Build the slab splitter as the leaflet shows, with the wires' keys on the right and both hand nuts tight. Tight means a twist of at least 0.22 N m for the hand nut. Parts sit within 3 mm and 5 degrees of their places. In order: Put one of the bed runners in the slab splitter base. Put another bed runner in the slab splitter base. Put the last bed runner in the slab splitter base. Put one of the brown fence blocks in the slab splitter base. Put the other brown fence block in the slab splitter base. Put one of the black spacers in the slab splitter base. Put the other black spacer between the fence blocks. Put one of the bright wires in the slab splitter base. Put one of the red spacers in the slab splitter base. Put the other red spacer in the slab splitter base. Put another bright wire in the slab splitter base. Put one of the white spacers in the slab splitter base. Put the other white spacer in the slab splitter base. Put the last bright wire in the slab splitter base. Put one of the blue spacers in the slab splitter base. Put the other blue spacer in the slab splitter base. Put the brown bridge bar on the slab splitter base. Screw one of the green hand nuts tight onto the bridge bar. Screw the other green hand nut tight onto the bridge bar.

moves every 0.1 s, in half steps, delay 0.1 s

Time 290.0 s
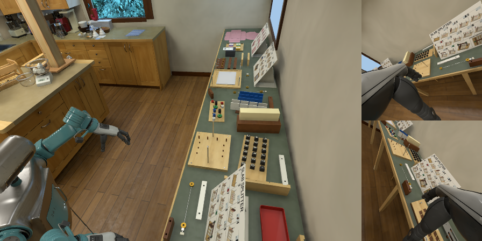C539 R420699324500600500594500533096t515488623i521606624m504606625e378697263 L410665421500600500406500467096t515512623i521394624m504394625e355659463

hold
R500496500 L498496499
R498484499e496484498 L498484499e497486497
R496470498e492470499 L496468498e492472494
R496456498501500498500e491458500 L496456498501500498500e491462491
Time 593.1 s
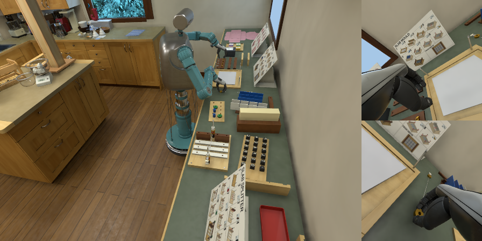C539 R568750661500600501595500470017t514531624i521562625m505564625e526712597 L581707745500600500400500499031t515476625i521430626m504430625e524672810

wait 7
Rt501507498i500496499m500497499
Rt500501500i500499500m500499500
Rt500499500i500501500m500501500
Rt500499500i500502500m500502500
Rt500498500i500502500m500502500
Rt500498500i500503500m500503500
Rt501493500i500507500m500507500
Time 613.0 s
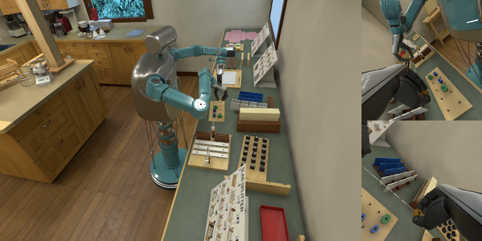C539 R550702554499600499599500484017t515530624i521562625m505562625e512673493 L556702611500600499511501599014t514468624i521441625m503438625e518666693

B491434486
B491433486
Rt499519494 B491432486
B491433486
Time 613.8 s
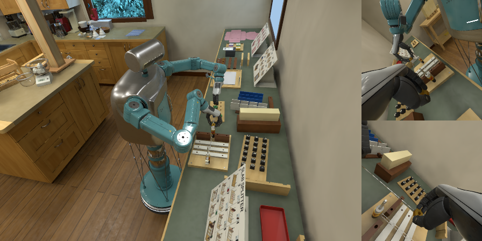C539 R530702488499600499597500475017t515530624i521562625m505562625e487673430 L541702544500600499520501598013t514468624i521441625m503438625e510666629

B494453490
B495459491
B496466493
B497474495
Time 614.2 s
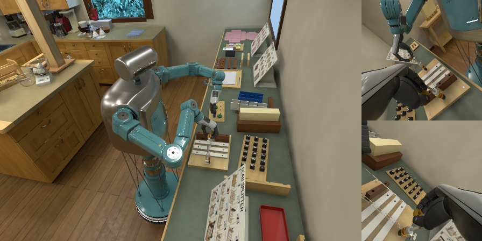C539 R522702466499600499596500472017t515530624i521562625m505562625e476673408 L534702522500600499523501597013t514468624i521441625m503438625e506666606

B498481496
B499489498
hold
hold
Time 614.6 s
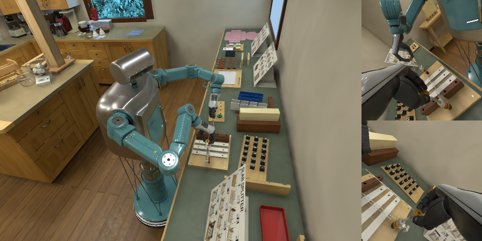C539 R519702458499600499596500472017t515530624i521562625m505562625e472673399 L532702513500600499523501597013t514468624i521441625m503438625e504666596

B500500500
hold
hold
hold
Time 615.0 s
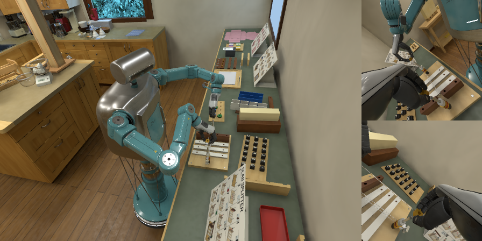C539 R519702458499600499596500472017t515530624i521562625m505562625e472673399 L532702514500600499523501597013t514468624i521441625m503438625e504666596

Lt500481494m501508497
L500500500
R499504497 L499504497
R499508497499500497500 L497510497499500497500
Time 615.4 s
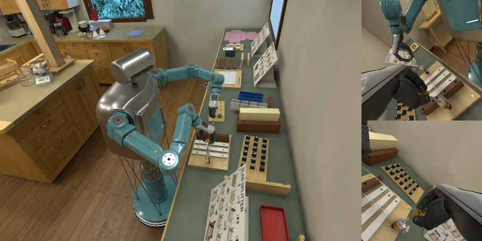C539 R519702458499600499596500472017t515530624i521562625m505562625e472673399 L532702514500600499523501597014t514468624i521441625m503438625e504666596

R499514497498498495500 L497514497500500496500
R499514497498498495500 L499514497500500496500
R499514497500498496500 L497516497500500496500
R499514497500500496500 L498516499
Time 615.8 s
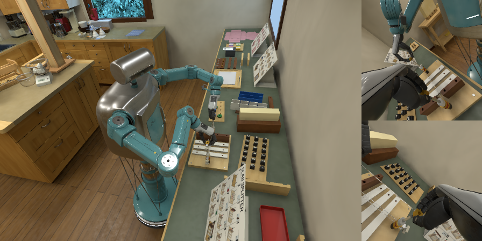C539 R519705457502600498596498472017t515530624i521562625m505562625e471675398 L532705513503600498523501597014t514469624i521442625m503438625e503667597

R498516499 L498516499499500497500
R500514500499500497500 L500516500
R501510498 L500512500
hold
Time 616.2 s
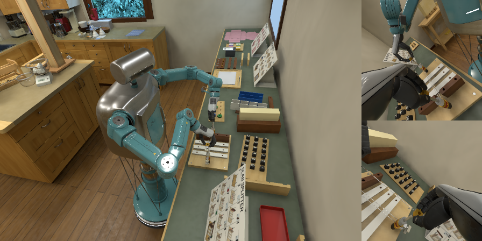C539 R519708457504600498596496472017t515530624i521562625m505562625e470677397 L531708513504600497523501597013t514468624i521442625m503438625e502668597

hold
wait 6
R502500501 L501500503
R502502501 L501502503
R502504501
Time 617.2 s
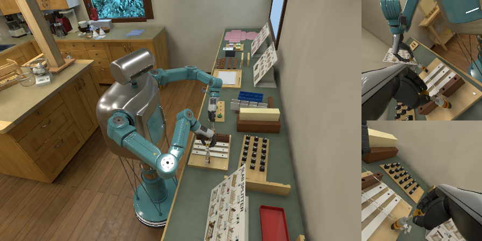C539 R519708457504600498596495472017t515530624i521562625m505562625e470677397 L532709513505600497523502597013t514468624i521442625m503438625e502668597

R501504503 L502504501
hold
R500502500
hold
hold
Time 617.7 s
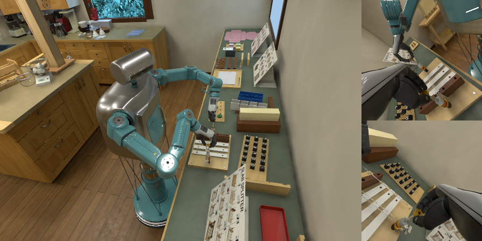C539 R519709457504600498596495472017t515530624i521562625m505562625e470677397 L532709513505600497523502597013t514468624i521442625m503438625e502669597

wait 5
R500504500 L500506500
R500508500 L500510500
R500510500 L500514500i500511496
R500512500 L500516500
R500516500 L499520502
R500518500 L499522502
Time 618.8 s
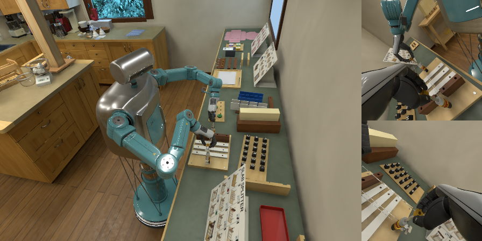C539 R519709457505600498596495472017t515530624i521562625m505562625e469678397 L532709513505600497523502597013t514469624i522443625m503438624e502669598

hold
R500514500499498502500 L500522500t503480493i499510496m501506499
hold
hold
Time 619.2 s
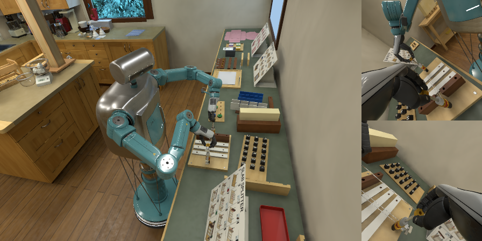C539 R519710457505600498596494472017t515530624i521562625m505562624e469678397 L532709513506600496523502597012t514469624i522444624m503438624e502669598

hold
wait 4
R500506500 L500514500
R500502500 L500508500
R499500502 L499504502
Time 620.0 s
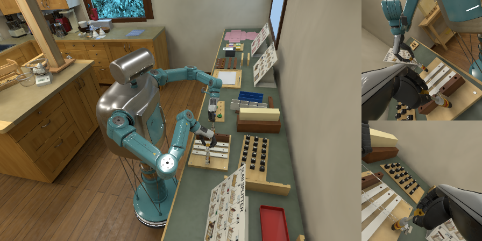C539 R519709457505600498596495472017t515530624i521562625m505562624e469678397 L532709513505600497523502597012t516468624i522444624m503438624e502669598

R499498502 L499504502
L499504502
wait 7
R499500502 L497504501
R498500504 L497504503
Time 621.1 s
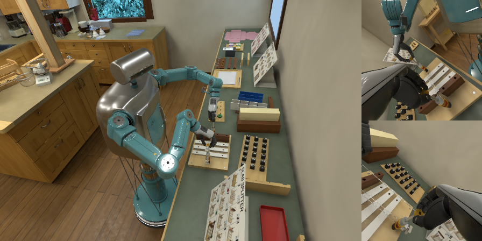C539 R519709457504600498596495472017t515530624i520562625m505563624e470678398 L532709513505600497523502597011t516467624i522444624m503438625e502669598

hold
hold
Lt501482494m501507497
Rt500518495i500487495m500493498
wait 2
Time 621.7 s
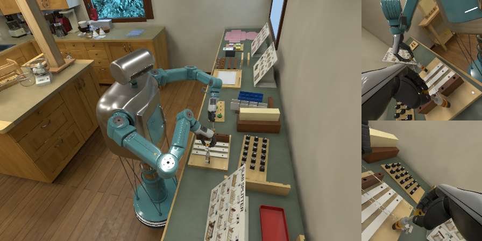C539 R519709458504600498596495472017t515530624i521562625m504563625e470678398 L532709514505600497523501597011t516468624i522444624m503438625e502669598

hold
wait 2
R500502500 L500502500
R500504500 L500506500
R500508500 L500508500
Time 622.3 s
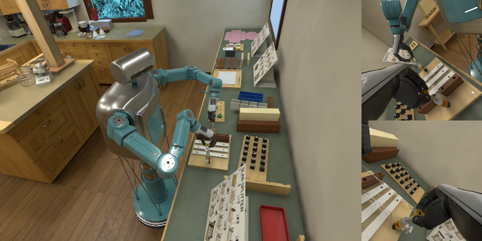C539 R519710458504600498596495472017t515530625i521561625m504562625e470678398 L532710514505600497523501597011t516468624i522444624m503438625e502669598

R501506498 L500506500
R501504498
hold
R500500500
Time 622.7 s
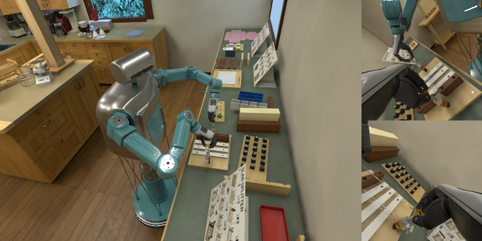C539 R519711458504600498596495473017t515530625i521561625m504562625e469679398 L532711514504600497523501597011t516467624i522444624m503438625e502669598

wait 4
Lm501508496
hold
L500502500
R500502500 L500506500
R499506502 L499508502
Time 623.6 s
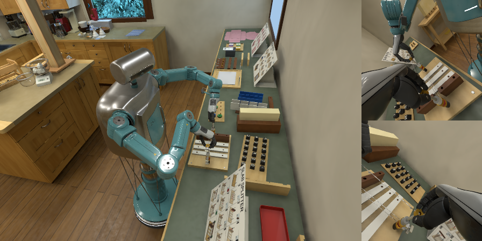C539 R519711458504600498596495472017t515530625i521561625m504562625e469679398 L532711514505600497523501597011t516467624i522444624m503438624e502669598

R499510502 L499510502
R500510500 L499510502
hold
hold
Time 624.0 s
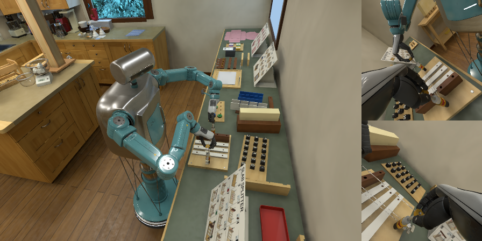C539 R519712458504600498596495472017t515530625i521561625m504562625e469680398 L532713514504600497523502597011t516467624i522444624m503438624e501670598

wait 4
R500500500
Rt499519493
R500504500 L500504500
R500512500 L498512499
R498520499 L498520499
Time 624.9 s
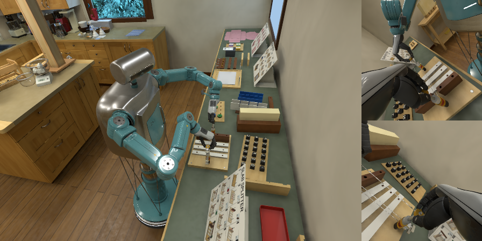C539 R519713458504600498596495473017t515530624i521561625m504562625e469680398 L532713514504600497523501597011t516467624i522444624m503437624e501670598

R498522499 L500522500
R498522499e496504498 L500522500
R498522499 L500524500
R498524499 L501524498t500483494m501509496
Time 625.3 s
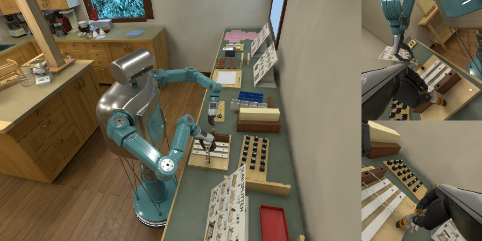C539 R519718458504600498596495473017t515530624i521561625m504562625e468682397 L531718514504600498523501597011t516467624i522444624m503437624e501672598

R498524499 L500522500
R500522500 L500520500
R500522500 L500520500t500485495i498508497
R498518499 L500518500t500486495i498507497
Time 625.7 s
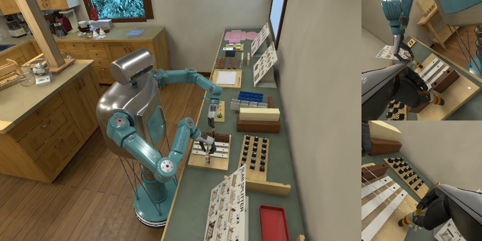C539 R519723458504600498596495472017t515530624i521561625m504562625e467684397 L532723514504600498523501597011t516467624i522444624m503437624e500674598

L500510500t500485495i498508497
Lt500483494i499509496
hold
hold
Li499508497
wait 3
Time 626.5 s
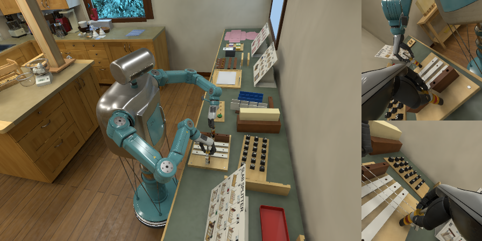C539 R519725458505600498596495472016t515530624i521561625m504562625e466685397 L532724514505600497523502597011t516467624i522444624m503438624e500675597

Rt499518495m501492497
R500504500t499512497i499492497m501495498 L499502502500500500500t500489497i499505498m501506498
Rt500503499i500498499m500499499 Lt500497500i500501500m500501500
Rt499495500i500504501m499503500 Lt500505501i500494501m500498500
Rt499493500i500506501m500505500 Lt499509501i500490501m501496500
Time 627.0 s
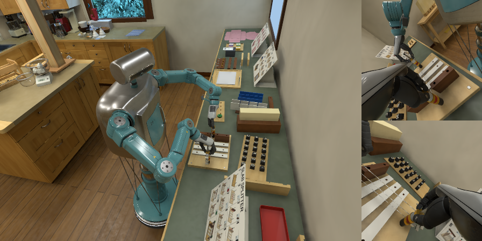C539 R519725458505600498596495473013t516533624i521560624m504562624e466685398 L531723514505600497523502597007t516464623i522446624m502437625e500675598

R499504497t499492501i500508501m500506501 Lt499510500i500488501m501493500
Rt499494500i500507500m500506500 Lt499508500i500489501m501493501
Li499493501m501493501
Rt500498500m500502500 L498500499m501494501
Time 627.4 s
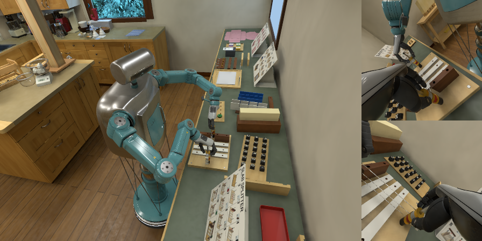C539 R519725458504600498596495473030t515524624i522569625m504569625e466685397 L532725514505600497523502597028t515475624i522433625m503431624e500675598

Lm501495501
Li500499500m501496501
hold
Lm501498501
hold
Lm501499501
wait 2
Lm501499501
hold
R500494500 L497496501
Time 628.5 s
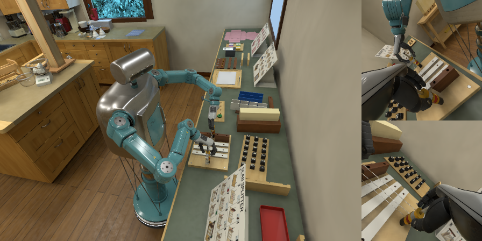C539 R519725458504600498596495473033t515523624i522570625m504571625e466685397 L532724514505600497523502597032t515476624i521430625m504427626e500675598

R500474500 L497478501e504484502
R500454500 L497456501m500499500
R498444499 L497444501m500501499
R500444500 L500446500m499503499
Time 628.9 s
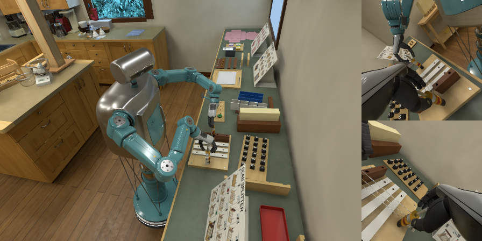C539 R519718458505600498596495473033t515523624i522570625m504571625e467683397 L531718514505600497523502597033t515476624i521430625m505426626e500673598

R500444500e517468501 L503446499m499504499
R501446498 L503452499
R501468498 L500470500
R500490500
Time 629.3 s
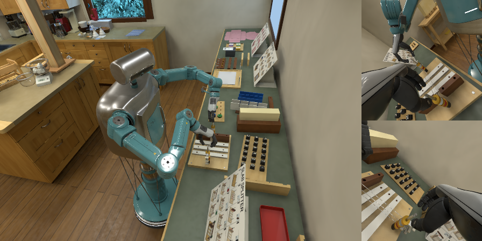C539 R519707457505600498596495473033t515523624i522570625m504571625e470677397 L532708514505600497523502597031t515476624i521430625m504430625e502669598

hold
R500500500
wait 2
R492492488500494500500 L504490520500502500500
R480482467499484502500 L509474552502506501500
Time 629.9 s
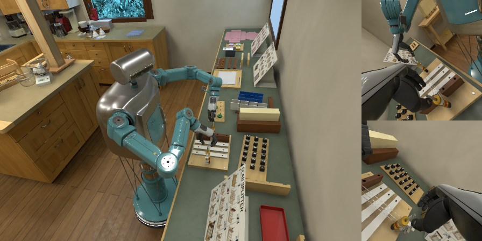C539 R519707457504600498596495473033t515523624i522570625m504571625e470676397 L531707514505600497523502597031t515476624i521430625m504430625e502668598

R467478450499478502500 L511472579502510501500
R463482446501476503500 L513486589502512501500
R461488445501476503500 L513502593501512503500
R462492443501476503500 L513510593501512503500e472486533
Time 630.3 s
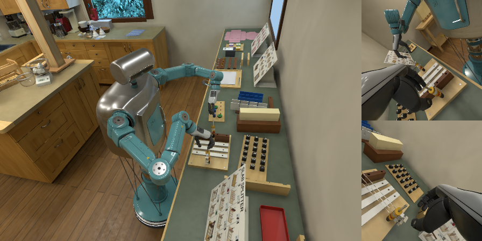C539 R513703448504600498599496487033t515523624i522570625m504571625e461674386 L534703528504600498529501596031t515476624i521430625m504430625e497666605

R462494443499476502500 L512518591503514503500
R463496442499476502500 L514524587504514502500
R463498442501476503500 L513534583502512501500
R461498441501476503500 L515546579502512501500
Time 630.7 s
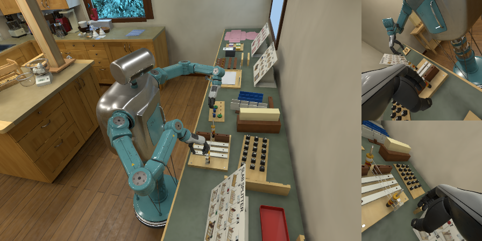C539 R505701436503600498600497505033t515523624i522570625m504571625e444670373 L536707548502600498538501592031t515476624i521430625m504430625e492664611

R460498443502476501500 L514556572504512502500
R462498443502476501500 L515564566504514502500
R462500443501476503500 L514574557504514502500
R461500441499476502500 L510584546502512501500
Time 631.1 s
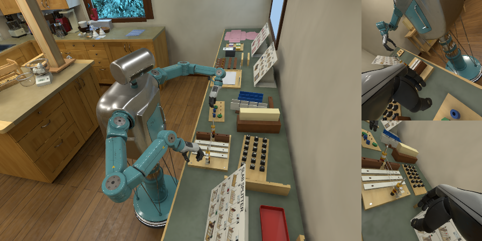C539 R496701424502600500597498523033t515523624i522570625m504571625e423664365 L539718563501600499546501589031t515476624i521430625m504430625e490666612

R461500441499476502500 L507588534502510501500
R463500442499476502500 L503590519502508501500e512526479
R463502442501476503500 L500568509
R463502442501476503500 L500530504
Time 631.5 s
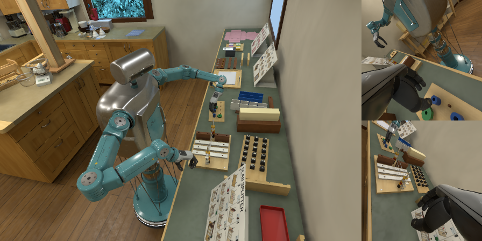C539 R488701412501600500592499539033t515523624i522570625m504571625e404655364 L541736571500600499553501585031t515476624i521430625m504430625e492673608

R471500456499482502500 L499506502
R485500480
R497502497500498500500
hold
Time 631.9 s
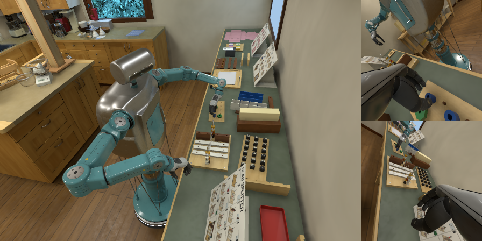C539 R482701403501600500586500550033t515523624i522570625m504571625e395649365 L541740571500600500554500584031t515476624i521430625m504430625e492674607

R500500500
hold
hold
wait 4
L503510499
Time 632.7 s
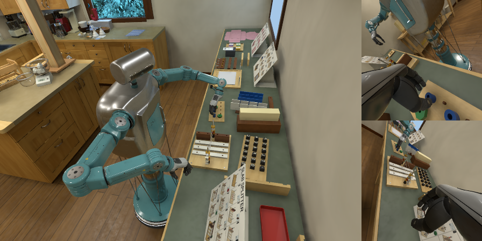C539 R482701403501600500586499550033t515523624i522570625m504571625e395649365 L541740572500600500553500584031t515476624i521430625m504430625e492674607

L503518499
L503522499
L503522499
L503522499
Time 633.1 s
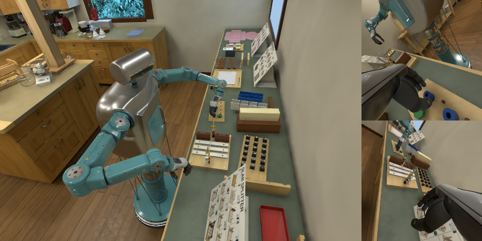C539 R482701403501600500586499550033t515523624i522570625m504571625e395649365 L541743571500600500553500585031t515476624i521430625m504430625e493675606

L501520498
L500512500
L500504500
hold
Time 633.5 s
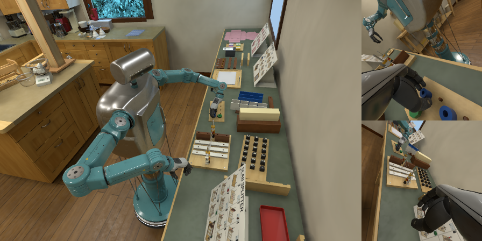C539 R482701403501600500586499550033t515523624i522570625m504571625e395649365 L542747571500600500553500584031t515476624i521430625m504430625e494677604

Lt500498500i500503500m500502500
Lt500496500i500505500m500504500
Li500505500m500504500
Lt500497500i500505500m500504500
Lt500497500i500505500m500504500
